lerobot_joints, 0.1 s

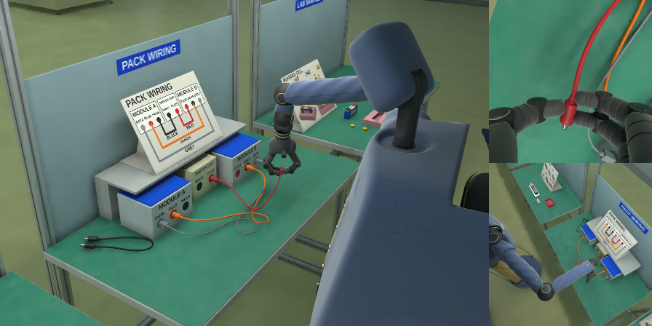R joints 92 82 -107 86 -73 -6 70, 610 -839 83, 4 -11 -99, 92 40 -1, 10, tips 0 -18 159, 15 14 160, -15 15 160. Torso joints 807. Base. Camera -50 917 1124, 38 -80 -47, -90 -43 1
{"j1.pos": 91.8, "j2.pos": 82.4, "j3.pos": -106.7, "j4.pos": 86.0, "j5.pos": -73.0, "j6.pos": -5.9, "j7.pos": 70.2, "grip.pos": 7, "thumb_x.pos": 0.0, "thumb_y.pos": -18.4, "thumb_z.pos": 158.8, "index_x.pos": 15.2, "index_y.pos": 14.2, "index_z.pos": 159.6, "middle_x.pos": -15.2, "middle_y.pos": 14.5, "middle_z.pos": 160.4, "t1.pos": 806.5, "forward.pos": 0.0, "left.pos": 0.0, "turn_left.pos": 0.0}

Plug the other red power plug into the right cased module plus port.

{"j1.pos": 91.5, "j2.pos": 82.0, "j3.pos": -106.0, "j4.pos": 86.6, "j5.pos": -71.6, "j6.pos": -5.2, "j7.pos": 53.7, "grip.pos": 0, "thumb_x.pos": 0.0, "thumb_y.pos": -3.2, "thumb_z.pos": 149.7, "index_x.pos": 15.2, "index_y.pos": 2.8, "index_z.pos": 153.5, "middle_x.pos": -15.2, "middle_y.pos": 0.9, "middle_z.pos": 153.2, "t1.pos": 806.6, "forward.pos": 0.0, "left.pos": 0.0, "turn_left.pos": 0.0}
